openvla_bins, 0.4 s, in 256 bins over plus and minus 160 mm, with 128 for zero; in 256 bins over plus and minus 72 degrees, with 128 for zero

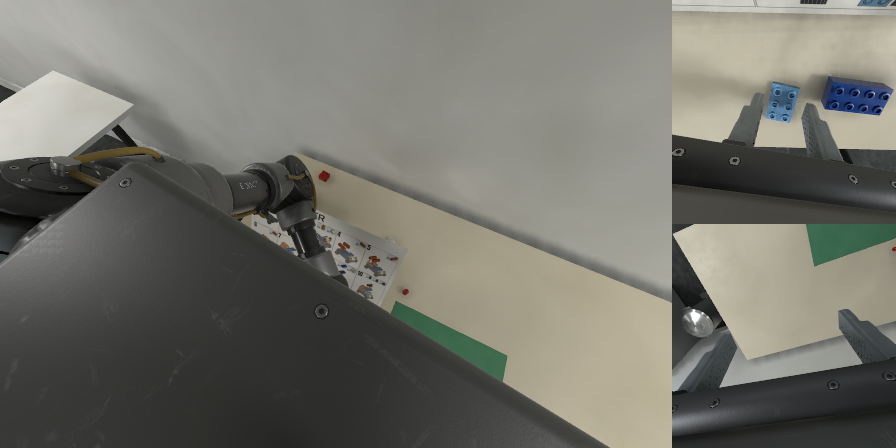R 568 182 222, 0 47 88, -85 -47 25, 110. L -71 292 745, -1 47 88, 78 55 -29, 41. Base. Head 32 62. Camera 831, 0 -47 -88

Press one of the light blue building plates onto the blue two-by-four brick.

128 128 128 128 128 128 255 127 133 136 128 129 128 96 128 128 128 128 128
